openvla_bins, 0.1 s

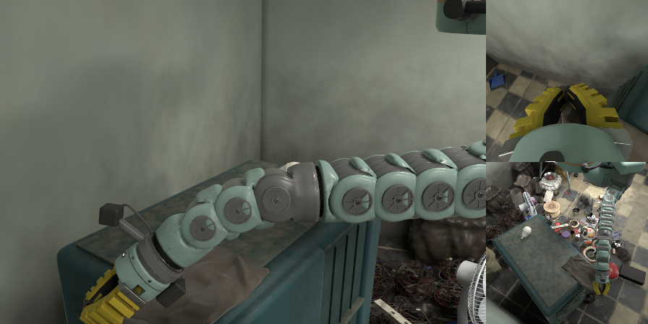R -191 192 566, -77 63 7, -18 -33 93, 4. Camera 427, 0 -94 -34

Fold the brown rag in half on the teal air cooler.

128 128 128 128 128 128 16
